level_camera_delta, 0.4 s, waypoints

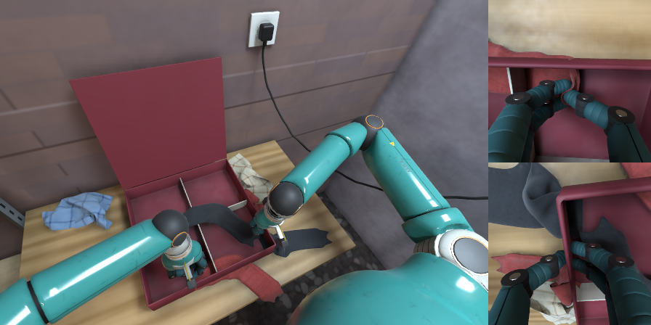R 111 659 322, -6 98 20, -92 2 -39, 1, tips 0 -10 145, 12 8 147, -12 9 147. L -87 674 192, 9 99 -5, -91 6 -41, 0, tips 0 2 141, 12 -6 146, -12 -8 146. Base. Camera 1447, 6 75 65, 100 -8 0

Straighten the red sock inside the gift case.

R500500500500500500522t500489500i500513499m500512499 L500500500t500479486i500523487m500523487 B500500500
